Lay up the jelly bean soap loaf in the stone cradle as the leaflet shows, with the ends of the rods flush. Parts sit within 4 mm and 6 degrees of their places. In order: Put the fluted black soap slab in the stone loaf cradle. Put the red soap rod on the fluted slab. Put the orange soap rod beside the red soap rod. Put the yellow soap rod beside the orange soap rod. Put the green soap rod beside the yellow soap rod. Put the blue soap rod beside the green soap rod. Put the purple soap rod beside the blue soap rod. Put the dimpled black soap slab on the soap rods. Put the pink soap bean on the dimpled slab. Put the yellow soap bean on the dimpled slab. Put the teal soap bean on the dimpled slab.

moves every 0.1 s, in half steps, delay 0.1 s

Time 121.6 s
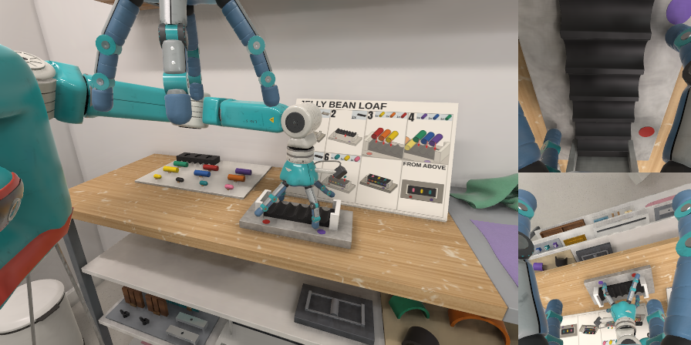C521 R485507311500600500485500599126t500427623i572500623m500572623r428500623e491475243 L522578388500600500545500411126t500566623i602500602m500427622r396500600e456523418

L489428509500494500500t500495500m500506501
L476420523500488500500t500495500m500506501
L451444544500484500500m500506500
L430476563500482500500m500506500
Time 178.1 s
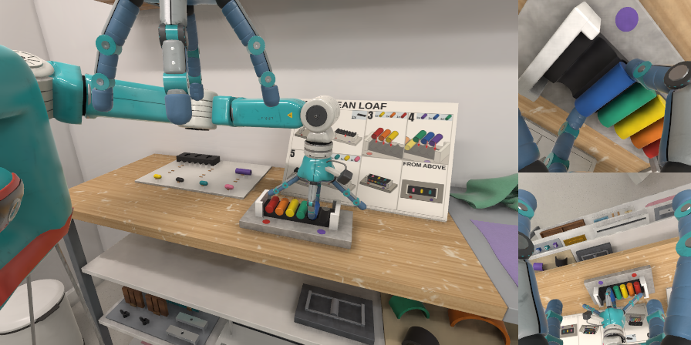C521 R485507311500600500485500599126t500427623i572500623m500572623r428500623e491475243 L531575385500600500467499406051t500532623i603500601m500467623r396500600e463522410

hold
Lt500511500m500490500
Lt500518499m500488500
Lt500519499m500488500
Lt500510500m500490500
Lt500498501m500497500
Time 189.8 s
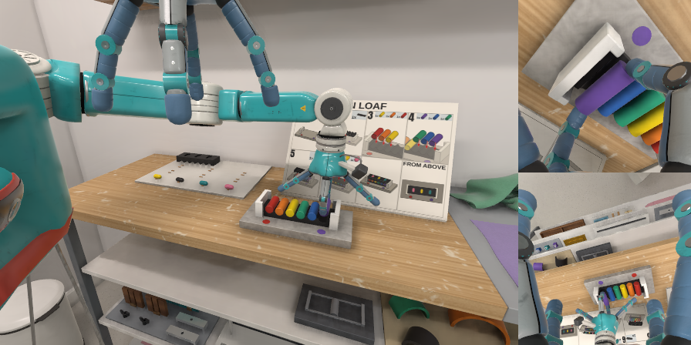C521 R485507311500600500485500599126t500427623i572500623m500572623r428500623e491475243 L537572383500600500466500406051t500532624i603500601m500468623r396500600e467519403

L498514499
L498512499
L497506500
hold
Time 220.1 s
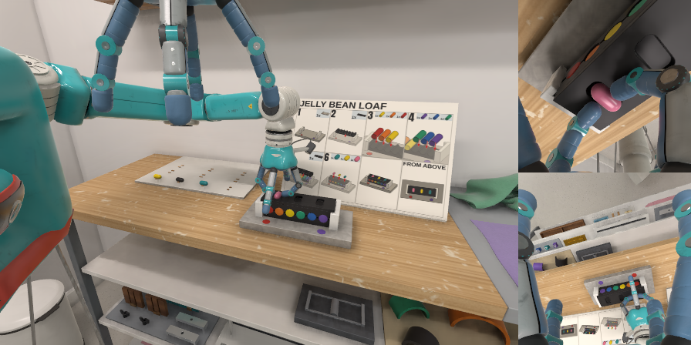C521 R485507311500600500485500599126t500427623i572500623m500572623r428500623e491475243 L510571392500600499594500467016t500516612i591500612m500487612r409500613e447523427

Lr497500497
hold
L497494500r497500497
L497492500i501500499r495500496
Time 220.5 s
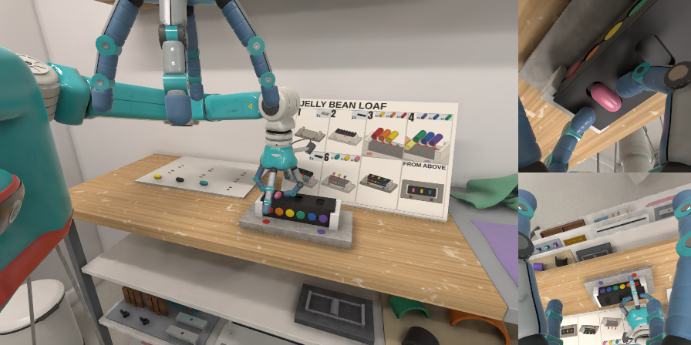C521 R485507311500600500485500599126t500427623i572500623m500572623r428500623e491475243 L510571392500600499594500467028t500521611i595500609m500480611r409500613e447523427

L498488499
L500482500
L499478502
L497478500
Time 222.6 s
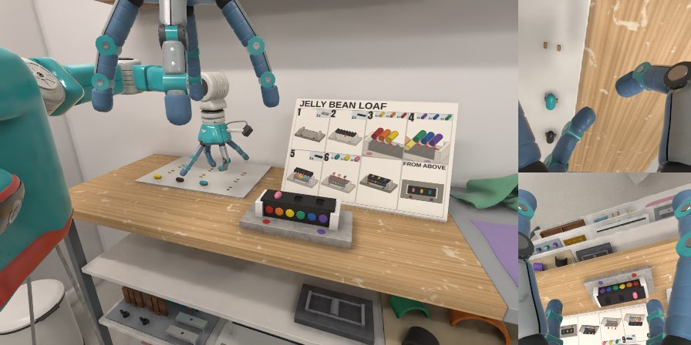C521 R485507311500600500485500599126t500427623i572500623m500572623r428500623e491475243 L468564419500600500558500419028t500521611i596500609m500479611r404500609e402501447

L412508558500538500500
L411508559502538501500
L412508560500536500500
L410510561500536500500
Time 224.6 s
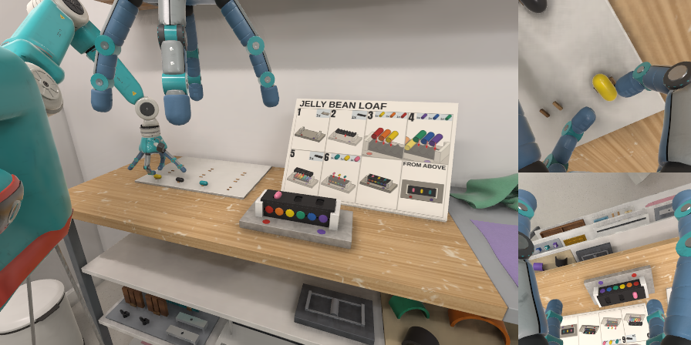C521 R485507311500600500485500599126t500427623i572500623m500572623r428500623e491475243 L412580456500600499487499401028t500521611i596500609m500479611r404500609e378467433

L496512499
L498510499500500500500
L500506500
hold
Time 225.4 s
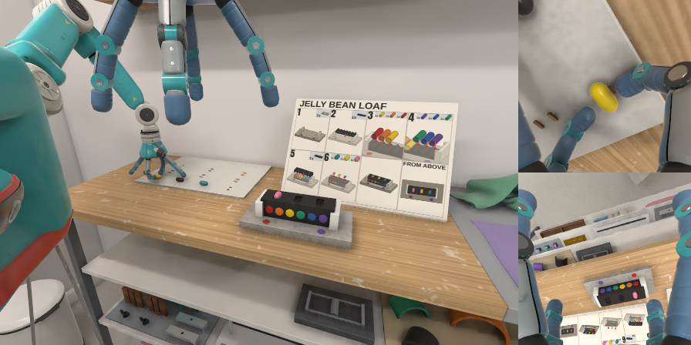C521 R485507311500600500485500599126t500427623i572500623m500572623r428500623e491475243 L412585456500600500485500401028t500521611i596500609m500479611r404500609e379469435

Lm500505500
Lt500496501m500505500
Lm500505500
Lt500496500m500505500
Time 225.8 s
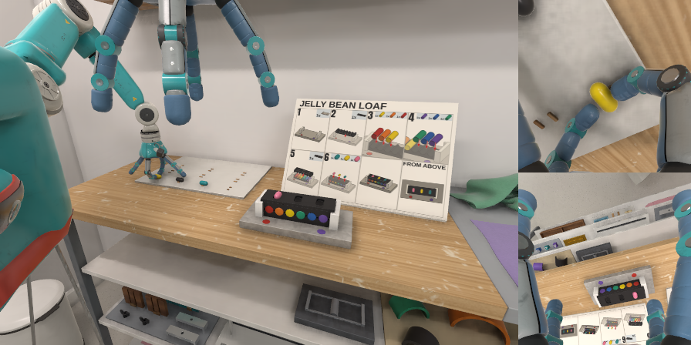C521 R485507311500600500485500599126t500427623i572500623m500572623r428500623e491475243 L412585456500600500485500401019t500516611i596500609m500484611r404500609e379469435

Lt500495500m500505500
Lt500495500m500505500
Lt500497500m500500499
Lt500499498i499500501m500505496
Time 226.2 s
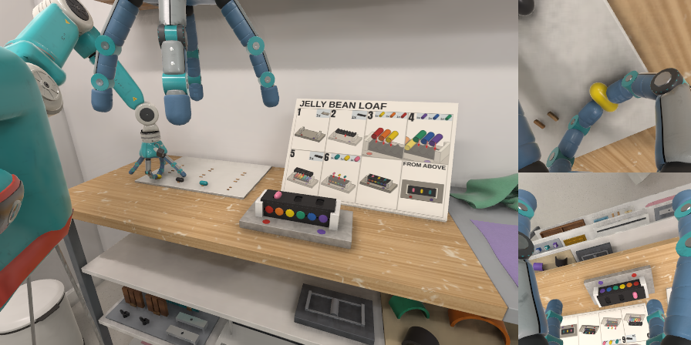C521 R485507311500600500485500599126t500427623i572500623m500572623r428500623e491475243 L412584456500600500485500401010t500511612i596500609m500488613r404500609e379469435

Lt500497496i496500504m500507494r503500503
Lt500498497i495500504r506500505
Lt500496498i495500504m500508496r507500505
Lt500496498i495500504r506500505
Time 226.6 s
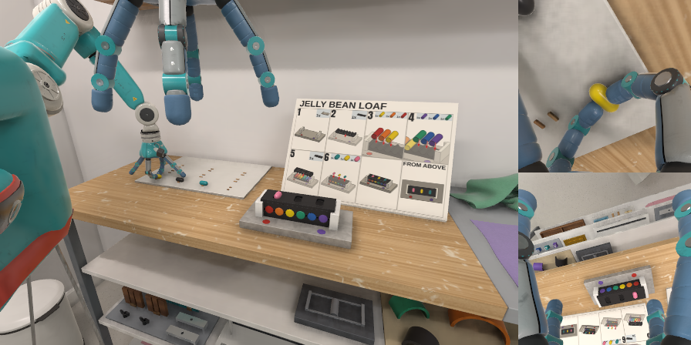C521 R485507311500600500485500599126t500427623i572500623m500572623r428500623e491475243 L412584456500600500485500401010t500511611i595500610m500488611r405500610e379469435

Li495500504m500507496r505500504
Li494500504r506500504
Lr503500502
L498488499
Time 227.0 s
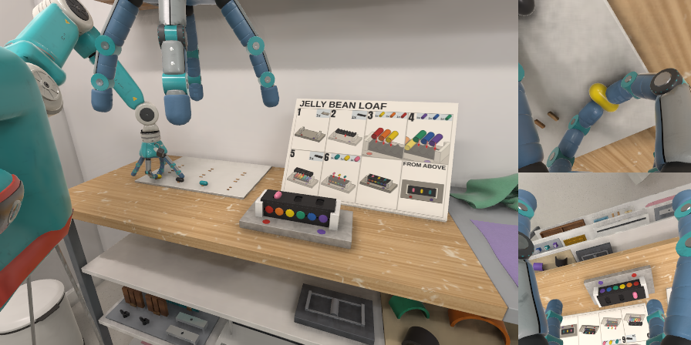C521 R485507311500600500485500599126t500427623i572500623m500572623r428500623e491475243 L412584456500600500485500401009t500511611i588500615m500488612r413500616e379469435

L498474499i496500502r501500501
L503454500500494500500i495500503r502500501
L507438497500486500500
L525432486500478500500r499500499
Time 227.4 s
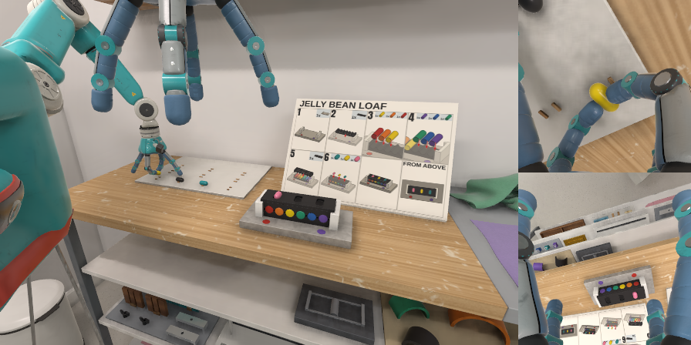C521 R485507311500600500485500599126t500427623i572500623m500572623r428500623e491475243 L412581456500600500486500401009t500511612i583500618m500488612r415500617e378466432

L552438468500470500500t500496497i498500501r501500500
L573454456500466500500
L582472448500468500500r503500502
L587486444500470500500r504500502
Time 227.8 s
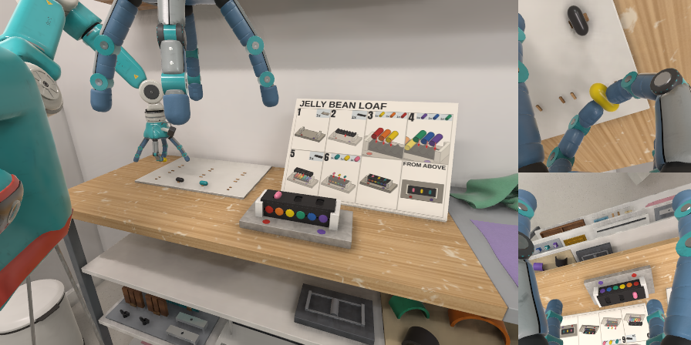C521 R485507311500600500485500599126t500427623i572500623m500572623r428500623e491475243 L420568451500600500504500400009t500511612i580500620m500489612r417500618e378460428

L587492444500468500500
L588492442498466499500e525554545
L588492440498466499500
L588490440500466500500
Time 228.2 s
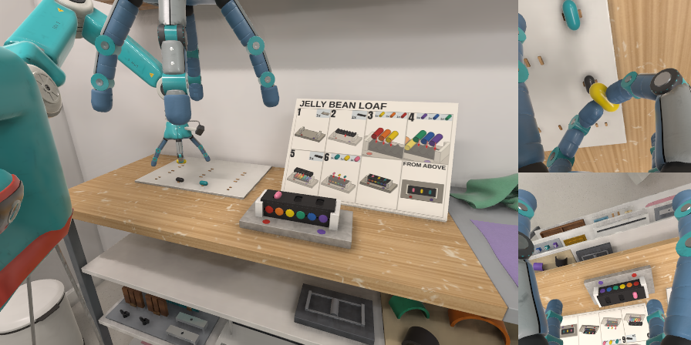C521 R485507311500600500485500599126t500427623i572500623m500572623r428500623e491475243 L439565439499600500528500404009t500511612i579500620m500489612r421500620e384468435

L586490441500466500500
L588490442501464498500
L588492445501464498500
L590492444500466500500
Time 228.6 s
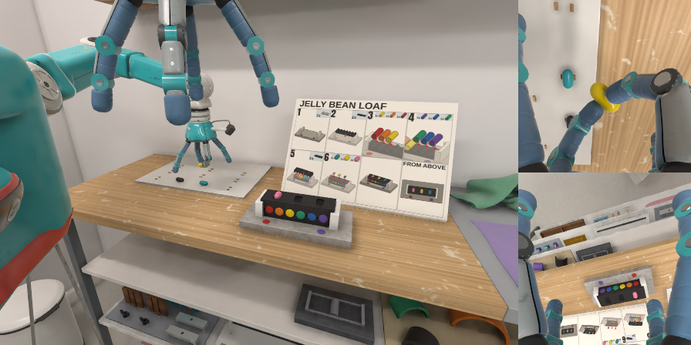C521 R485507311500600500485500599126t500427623i572500623m500572623r428500623e491475243 L461564425500600500554500416009t500511611i579500620m500489612r421500620e394496447

L588492440500468500500
L585492440500468500500
L585492443500466500500
L585494443500468500500
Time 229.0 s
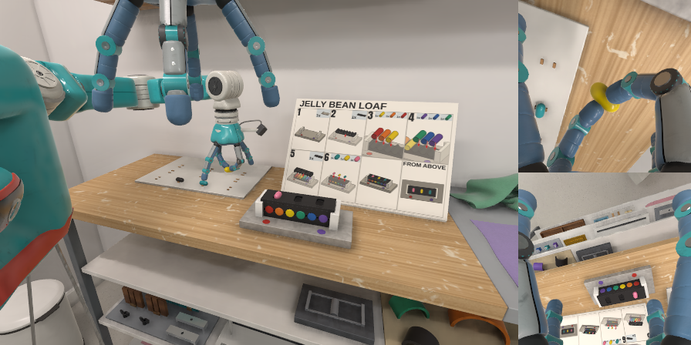C521 R485507311500600500485500599126t500427623i572500623m500572623r428500623e491475243 L481562413500600500574500432009t500511611i579500620m500489612r421500620e417516445

L584494442501470498500
L583494439501472498500e589502451
L585494440501476498500e586486446
L586496446500478497500
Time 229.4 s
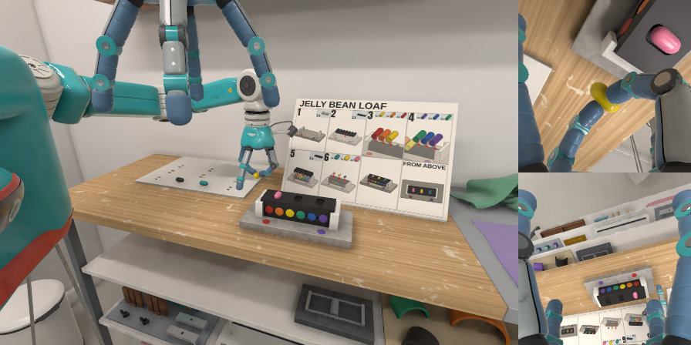C521 R485507311500600500485500599126t500427623i572500623m500572623r428500623e491475243 L500562400499600500587501451009t500511611i579500620m500489612r421500620e438521435

L583500449498478499500
L567508457500478500500
L544510470501484498500
L520510485501490498500
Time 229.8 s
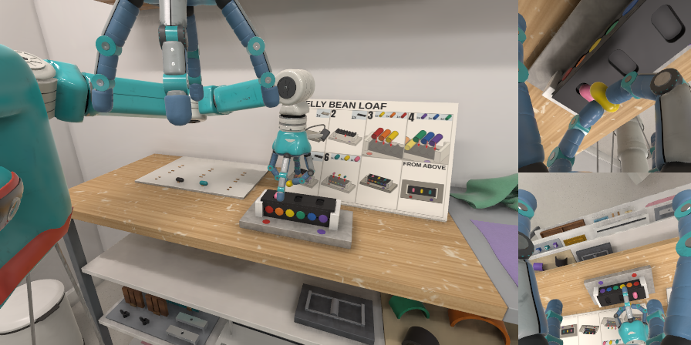C521 R485507311500600500485500599126t500427623i572500623m500572623r428500623e491475243 L517563390499600499594501465009t500511611i579500620m500489612r421500620e455520421

L506502495
hold
hold
L497498500
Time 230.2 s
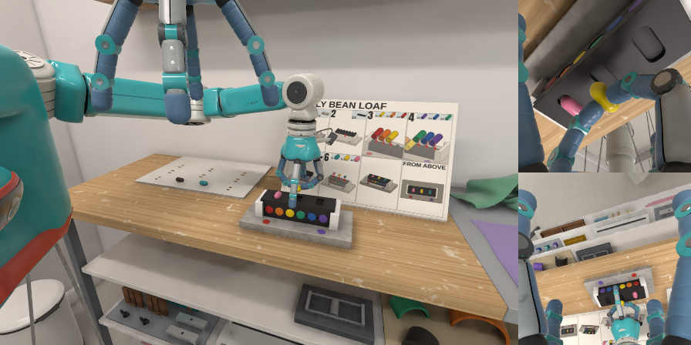C521 R485507311500600500485500599126t500427623i572500623m500572623r428500623e491475243 L522564387500600500596500471009t500511611i579500620m500489612r421500620e457521418

hold
hold
hold
L497498500
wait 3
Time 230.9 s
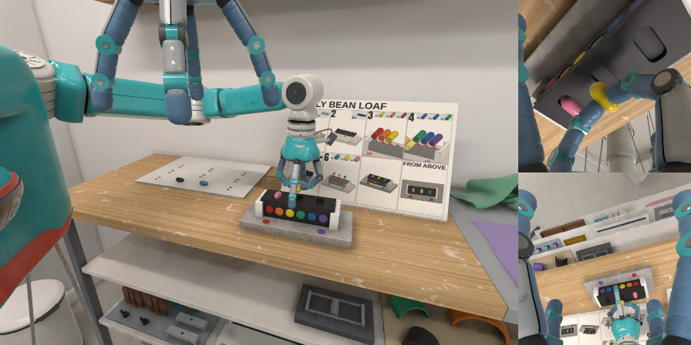C521 R485507311500600500485500599126t500427623i572500623m500572623r428500623e491475243 L521565388500600500596500471009t500511611i579500620m500489612r421500620e457521418

L498502499500502500500
L500506500500504500500
L500510500
L500512500
L498512499
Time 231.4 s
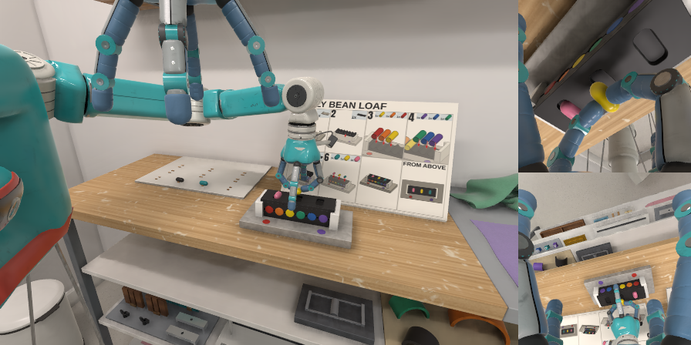C521 R485507311500600500485500599126t500427623i572500623m500572623r428500623e491475243 L522566388500600500595500470009t500511611i579500620m500489612r421500620e457522418

L498512499
L498512499
L498510499
L498504499
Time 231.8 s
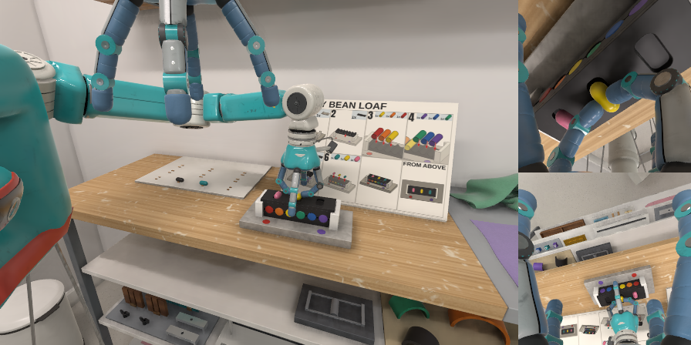C521 R485507311500600500485500599126t500427623i572500623m500572623r428500623e491475243 L522570387500600500595500469009t500511611i579500620m500489612r421500620e457523418

hold
L497498500
hold
Lt500497498m500505498
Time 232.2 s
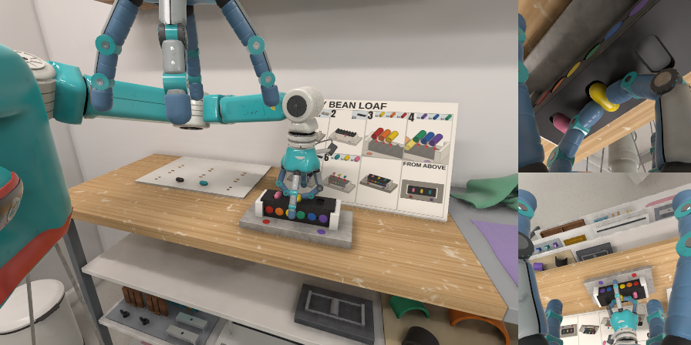C521 R485507311500600500485500599126t500427623i572500623m500572623r428500623e491475243 L522571387500600500595500469009t500511611i579500620m500489612r421500620e457524418

Lt500499499m500502499
L500496500t500501500m500499500
Lt500503500m500497500
Lt500504500m500496500
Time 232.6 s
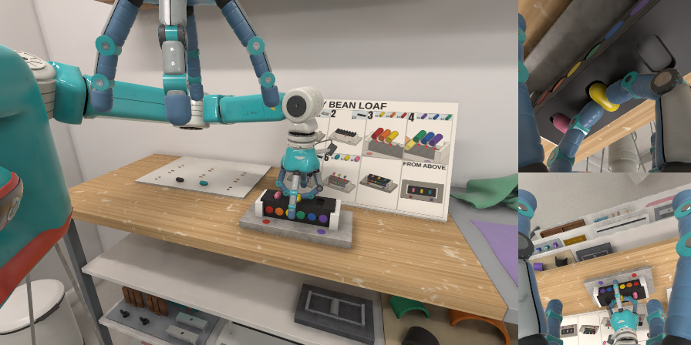C521 R485507311500600500485500599126t500427623i572500623m500572623r428500623e491475243 L522571387500600500595500470009t500511611i579500620m500489612r421500620e457524418

Lt500505500m500495500
Lt500507500i508500495m500492500r492500495
Lt500506500i511500493r489500493
Li513500492r489500493
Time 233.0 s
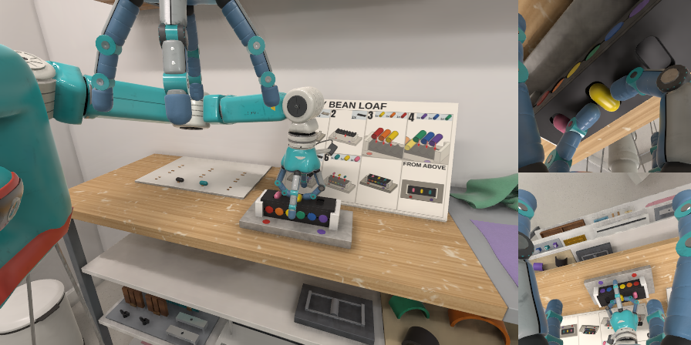C521 R485507311500600500485500599126t500427623i572500623m500572623r428500623e491475243 L522571387500600500595500470019t500517611i580500620m500484611r420500620e457523417

Li511500492r491500494
Li507500494r493500495
L497494500r494500496
L497492500i502500498r496500497
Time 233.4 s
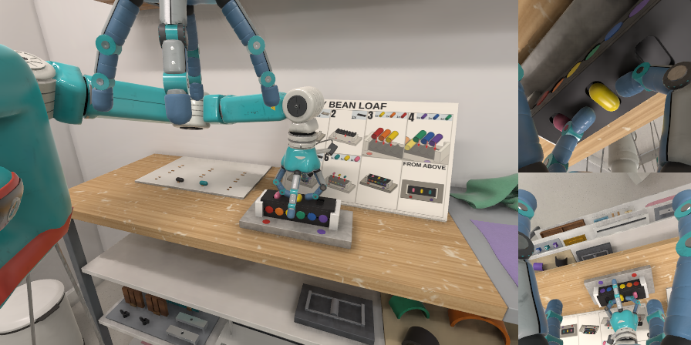C521 R485507311500600500485500599126t500427623i572500623m500572623r428500623e491475243 L522571387500600500595500470028t500521611i593500611m500479612r408500612e457523417

L498488499i502500498r498500498
L498484499i504500496
L499480502r499500499
L499480502r498500498
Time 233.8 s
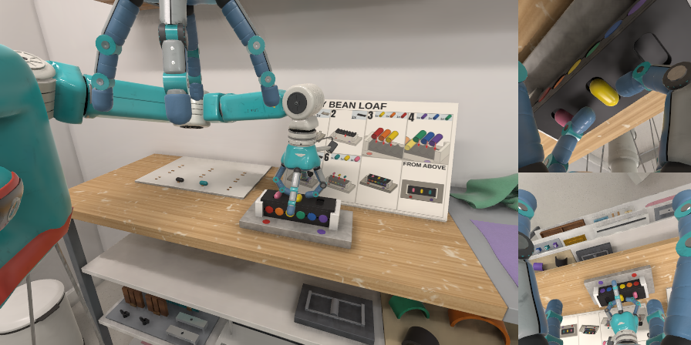C521 R485507311500600500485500599126t500427623i572500623m500572623r428500623e491475243 L522569387500600500595500470029t500521611i592500612m500479612r406500610e457523418

Lr498500498
L498494499r497500497
hold
Lr498500498
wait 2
L498496499r498500498
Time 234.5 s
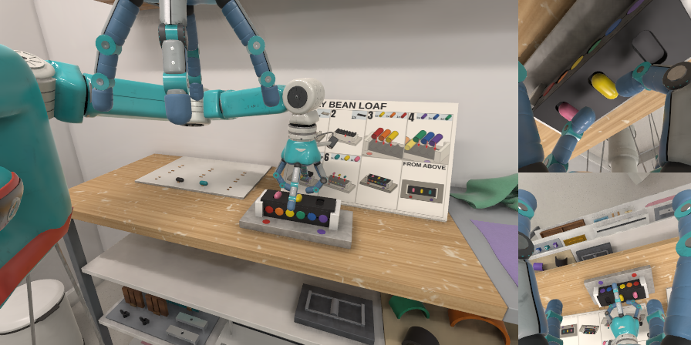C521 R485507311500600500485500599126t500427623i572500623m500572623r428500623e491475243 L522567388500600500595500470029t500521611i592500612m500479612r407500611e457521418

hold
Lr498500498
Lr496500496
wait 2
L497482500500506500500
L495468504500512500500
L481466513500520500500
L463474525500528500500
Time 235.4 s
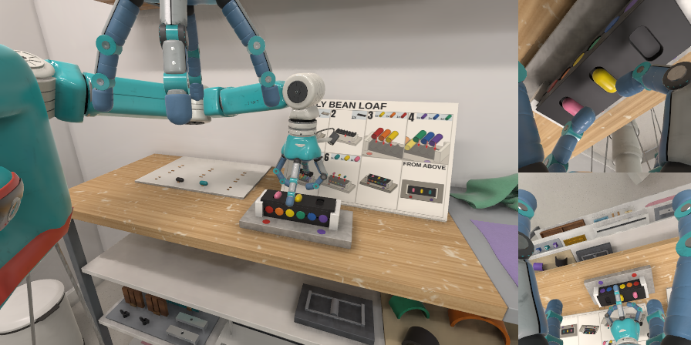C521 R485507311500600500485500599126t500427623i572500623m500572623r428500623e491475243 L522563388500600500594500465029t500521611i592500612m500479612r408500612e457520418

L445488542498534499500
L433500553498536499500
L432506554500534500500
L436508552500534500500
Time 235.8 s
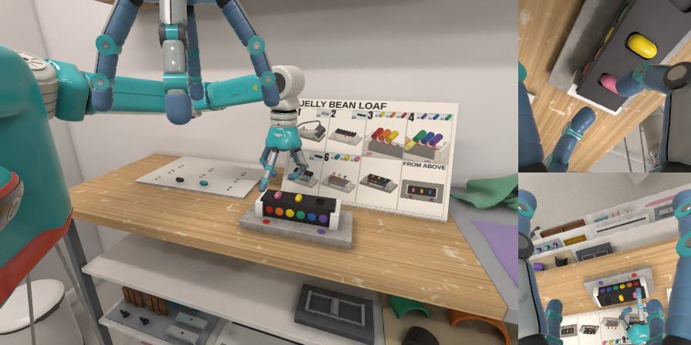C521 R485507311500600500485500599126t500427623i572500623m500572623r428500623e491475243 L513561394500600500585500447029t500521611i592500612m500479612r408500612e447518429

L438508549499534502500
L441506548499536502500
L441506548500536500500
L441510548500534500500
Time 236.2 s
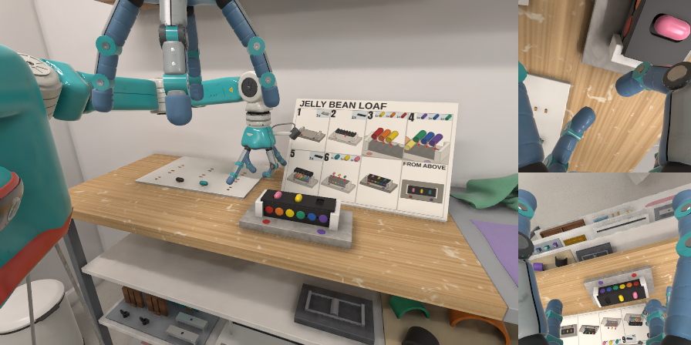C521 R485507311500600500485500599126t500427623i572500623m500572623r428500623e491475243 L497563407500600499565500424029t500521611i592500612m500479612r408500612e432517439

L439510547502534501500
L439510547500536500500
L440510546500536500500
L440508546500534500500
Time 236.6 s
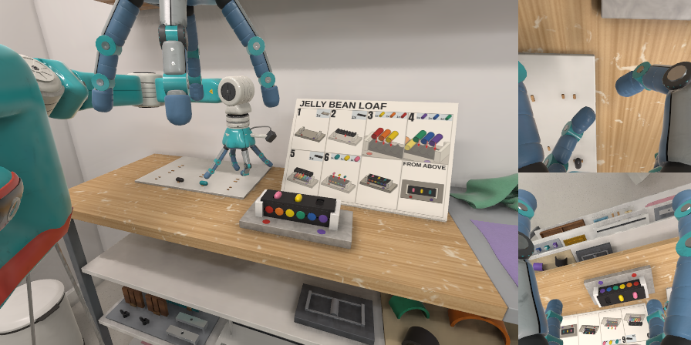C521 R485507311500600500485500599126t500427623i572500623m500572623r428500623e491475243 L486566416500600500545500411029t500521611i592500612m500479612r408500612e417512445

L438510549500534500500
L433514553500534500500
L429516555500534500500
L426518555500534500500
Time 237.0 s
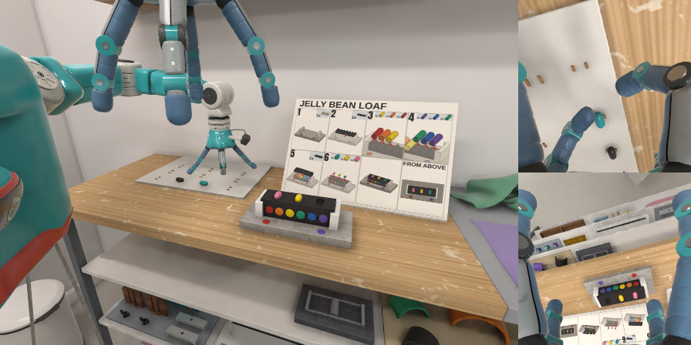C521 R485507311500600500485500599126t500427623i572500623m500572623r428500623e491475243 L471569428500600500517500401029t500521611i592500612m500479612r408500612e402503447

L433524548499532502500
L448530539499530502500
L467532526500520500500
L482528514
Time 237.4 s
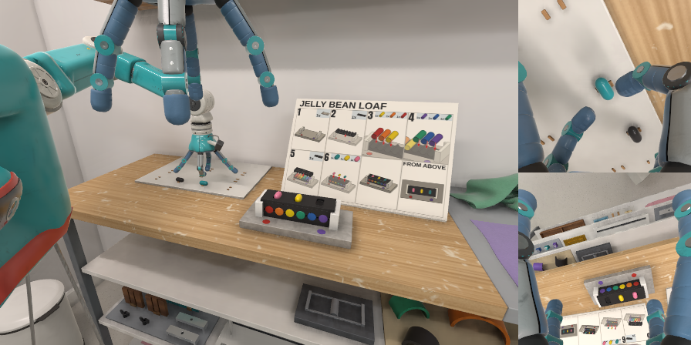C521 R485507311500600500485500599126t500427623i572500623m500572623r428500623e491475243 L457575438500600499492499400029t500521611i592500612m500479612r408500612e391491446

L490514507502502501500
L496502502
hold
hold
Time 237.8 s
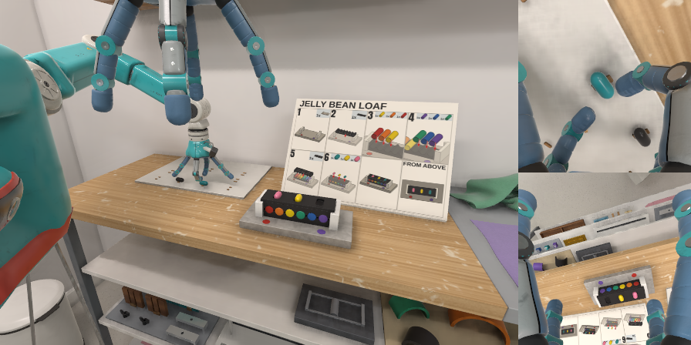C521 R485507311500600500485500599126t500427623i572500623m500572623r428500623e491475243 L454580441500600500489500401029t500521611i592500612m500479612r408500612e391492446

hold
hold
L499500502498498499500
L498506503498496499500
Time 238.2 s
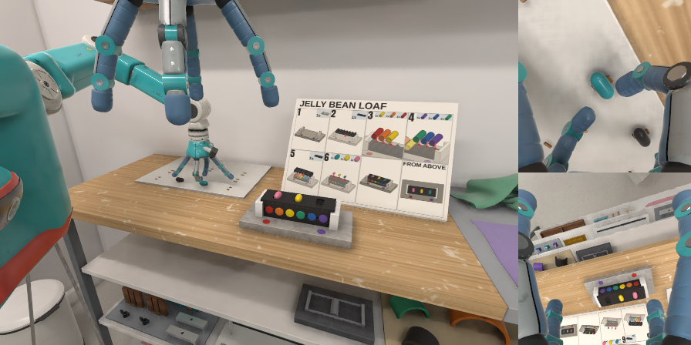C521 R485507311500600500485500599126t500427623i572500623m500572623r428500623e491475243 L454580441500600500489500401029t500521611i592500612m500479612r408500612e391492446

L498508503500496500500
L499506502500496500500
L499508502500496500500
L497508500
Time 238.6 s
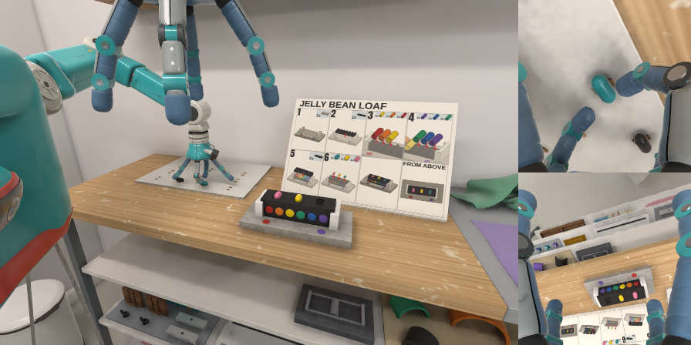C521 R485507311500600500485500599126t500427623i572500623m500572623r428500623e491475243 L454582441500600499492499400029t500521611i592500612m500479612r408500612e391493446

L497508500
L498508499
hold
hold
